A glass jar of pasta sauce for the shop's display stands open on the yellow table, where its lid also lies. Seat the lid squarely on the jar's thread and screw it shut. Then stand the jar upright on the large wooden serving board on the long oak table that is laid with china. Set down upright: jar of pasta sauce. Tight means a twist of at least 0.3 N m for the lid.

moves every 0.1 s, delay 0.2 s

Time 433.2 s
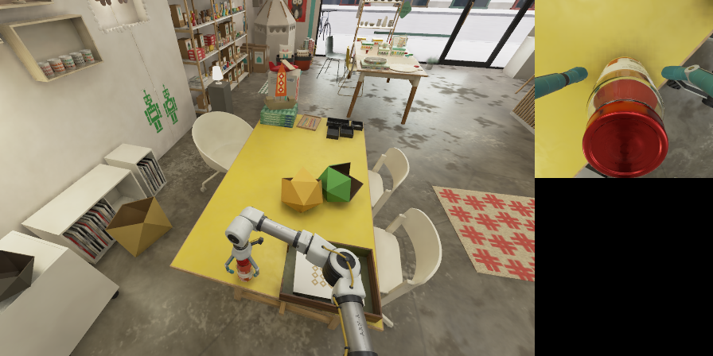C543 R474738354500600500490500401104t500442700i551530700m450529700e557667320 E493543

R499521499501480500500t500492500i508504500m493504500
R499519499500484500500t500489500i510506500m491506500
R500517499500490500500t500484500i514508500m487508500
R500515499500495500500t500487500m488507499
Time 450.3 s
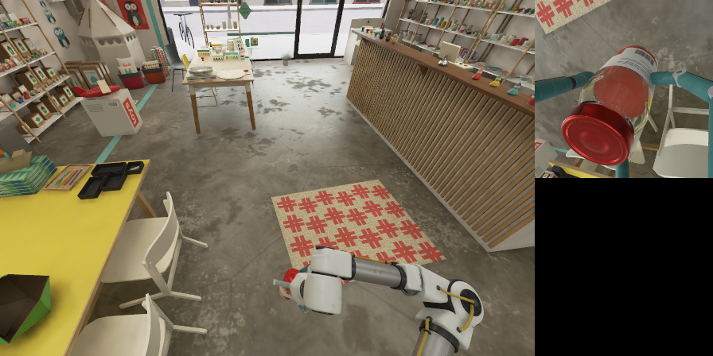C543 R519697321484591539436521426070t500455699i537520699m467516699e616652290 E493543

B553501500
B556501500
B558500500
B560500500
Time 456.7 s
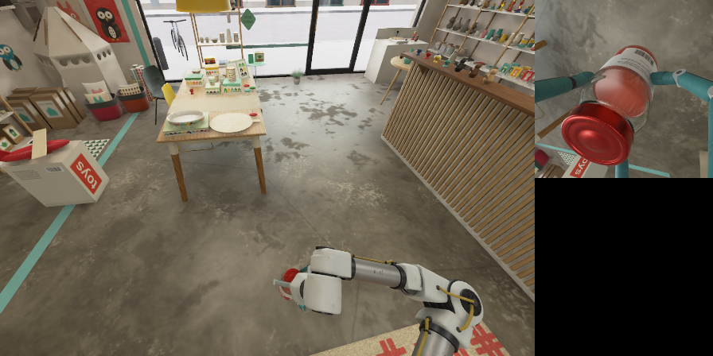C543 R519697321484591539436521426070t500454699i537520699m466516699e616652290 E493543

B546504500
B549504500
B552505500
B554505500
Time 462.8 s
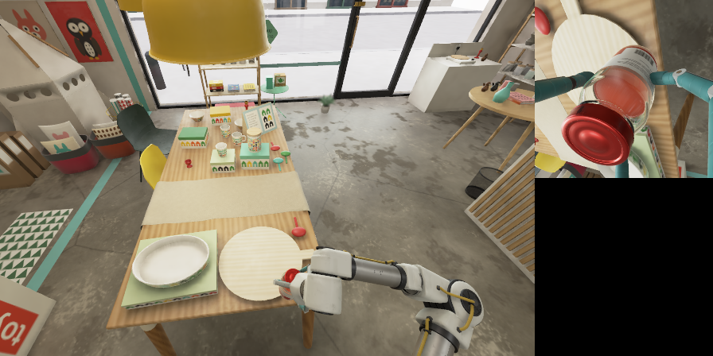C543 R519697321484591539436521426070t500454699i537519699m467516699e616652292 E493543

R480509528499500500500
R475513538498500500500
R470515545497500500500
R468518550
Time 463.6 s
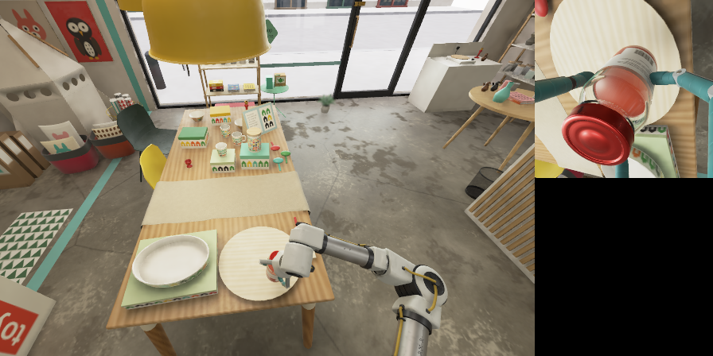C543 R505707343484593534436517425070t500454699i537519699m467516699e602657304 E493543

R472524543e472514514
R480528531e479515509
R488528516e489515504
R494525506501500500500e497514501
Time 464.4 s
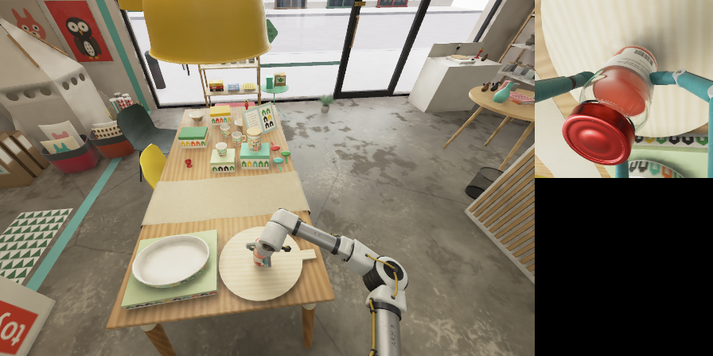C543 R492725365484594531436514425070t500454699i536519699m467516699e587666312 E493543

R499505499e501505499
Re501503499
hold
hold
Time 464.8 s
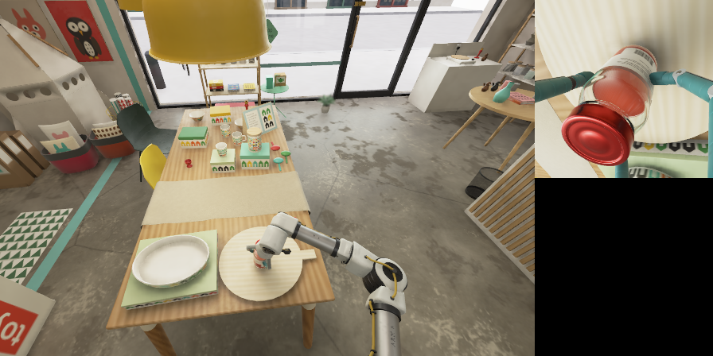C543 R492729365484594531436514425070t500454699i536519698m466516699e587667312 E493543

Rt501543490m532474487
hold
R499501499t501522497i478482494m517486496
R499500499t500499500i500500501m500500501
R499499499499500501500i501500500m499500500
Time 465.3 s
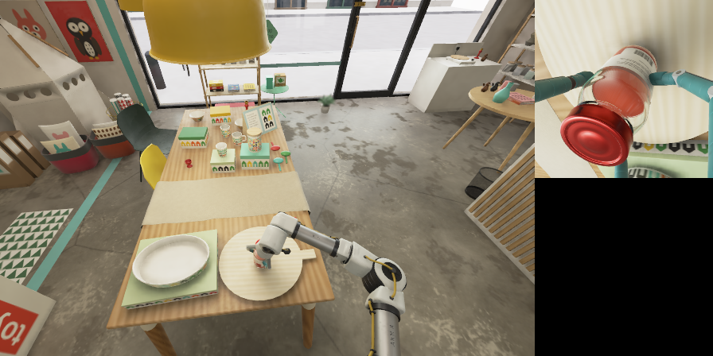C543 R492729366484594531436514425070t500454699i536519698m466515699e587668313 E493543

Rt500499500i502500500m499501499
Rt500499500i502500500m499501499
Rt500499500i503501500
Rt500493500i509505500m491508500
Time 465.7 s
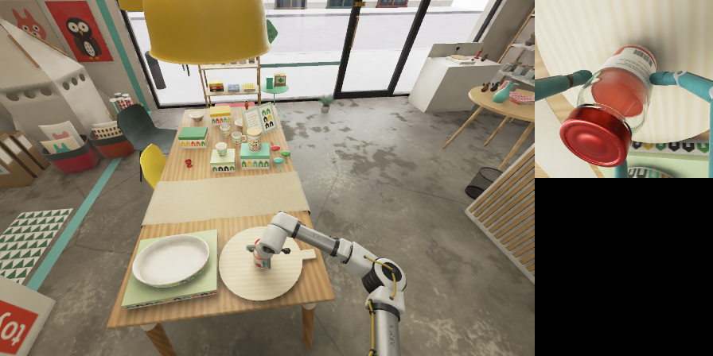C543 R492730366483594530436513425076t500451699i537520698m462517699e587668312 E493543

Rt500486500i513508500m484514500
Rt500482501i515510501m482514501
Rt500491501m490508501
Rt500499500m497502500
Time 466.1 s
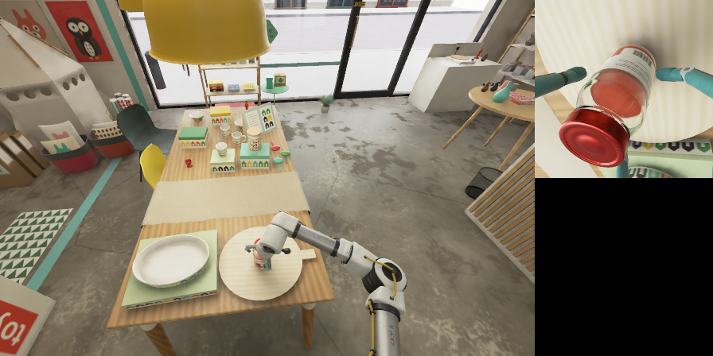C543 R492730366483594530436513425101t500440699i548526699m451527699e587668312 E493543

Rt500504500
R500493497t500499500i504503500m497502500
R502483494t500497500
R505468489t500495500i505503500m496503500
R507455485t500494500i505503500m495503500
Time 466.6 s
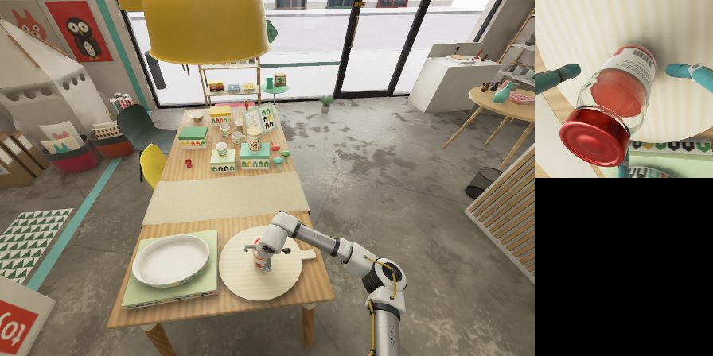C543 R492729366483594530436513425116t500435700i555532700m444532700e587668312 E493543

R508445483
R507439483t500496500i504502500m496502500
R507438484500500499500e506469497
R506438485
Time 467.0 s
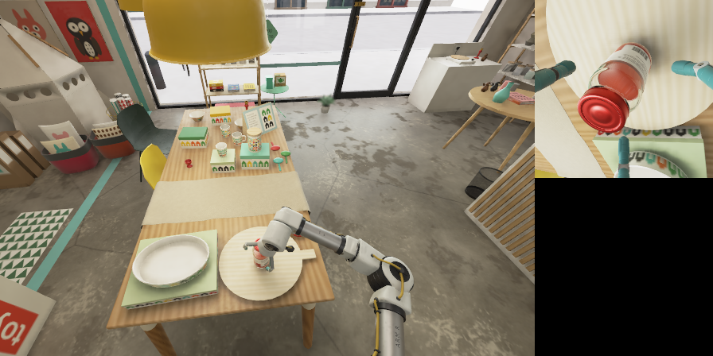C543 R494716362483594531436513425130t500428700i562536700m438536700e590662312 E493543

R506444486
R504453488
R503467492
R501482495
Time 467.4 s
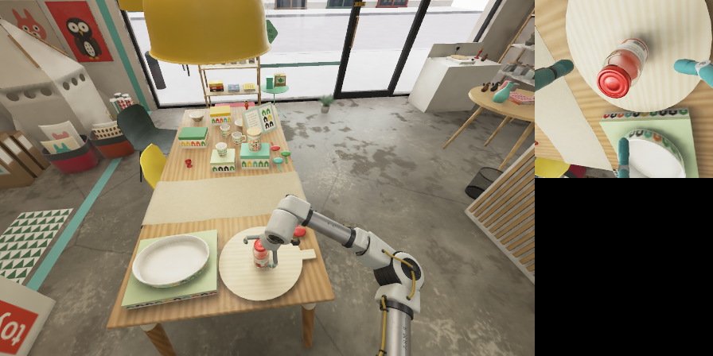C543 R497695357483594531436514425134t500426700i564537700m436536700e591651311 E493543

hold
hold
hold
hold
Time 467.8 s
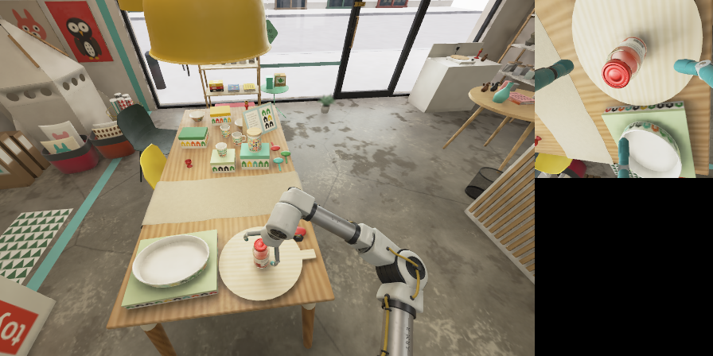C543 R498687355484594531436514425134t500426700i564537700m436536700e590647310 E493543

hold
hold
hold
hold
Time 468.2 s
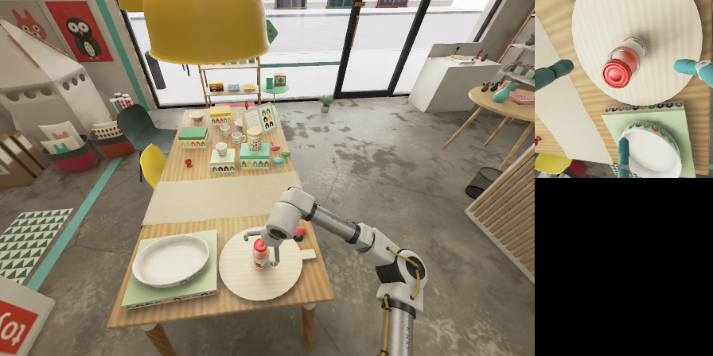C543 R498687355484594531436513425134t500426700i564537700m436536700e590647310 E493543

hold
hold
hold
hold
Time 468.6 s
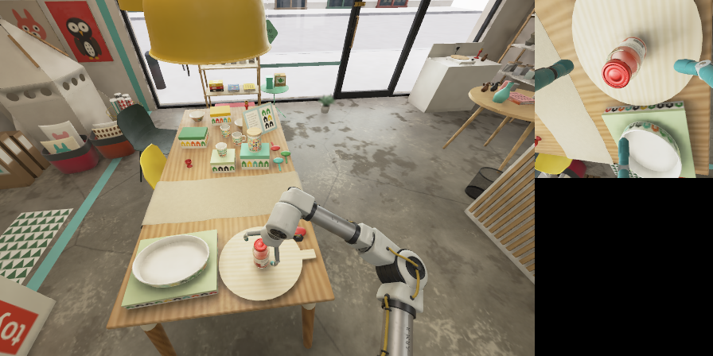C543 R498687355484594531436514425134t500426700i564537700m436536700e590647310 E493543

done
